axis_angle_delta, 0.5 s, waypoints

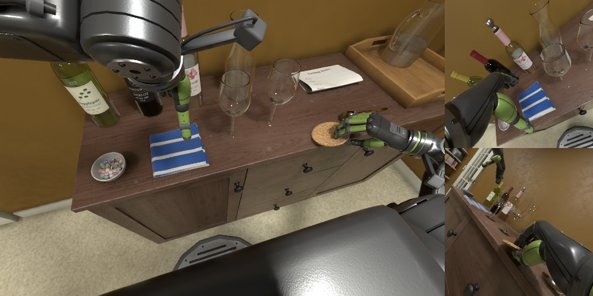R 310 -433 35, 50 50 -71, 50 50 71, 5, tips 15 38 123, 21 57 125, 4 58 124, -12 57 121, -27 58 109. L 360 -17 210, 0 0 -100, -100 0 0, 96, tips 15 12 123, 21 -106 124, 4 -106 125, -13 -107 122, -28 -104 102. Camera 88 -22 472, 53 -15 -83, -28 -96 0

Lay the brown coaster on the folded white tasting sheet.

right position: 3.0 -1.1 5.8; rotation: -0.05 0.10 -0.99 8.1; gripper: 0.0; thumb: 0.1 0.8 -0.3; index: 0.0 -0.7 -0.2; middle: 0.0 -0.4 -0.1; ring: 0.0 -0.1 0.0; little: 0.0 -0.3 0.0
left position: 0.0 0.0 0.0; rotation: -1.00 -0.09 0.00 0.1
